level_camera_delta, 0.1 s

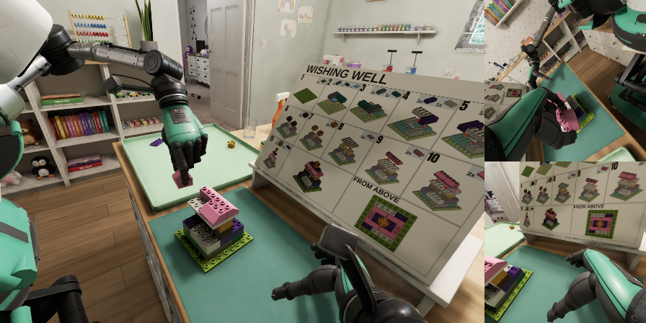R 109 329 233, -49 72 50, 72 0 70, 96, tips 15 -12 123, 21 106 124, 4 106 125, -13 107 122, -28 104 102. L -121 248 394, 0 100 0, -51 0 86, 28, tips 15 -17 124, 15 -75 126, 6 -45 62, -10 -43 56, -22 -42 51. Camera 393, 2 48 88, 100 -4 0

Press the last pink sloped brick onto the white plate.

R500501500 L517502483500487500485t501490498i501510498m500501501r500500500l500500500
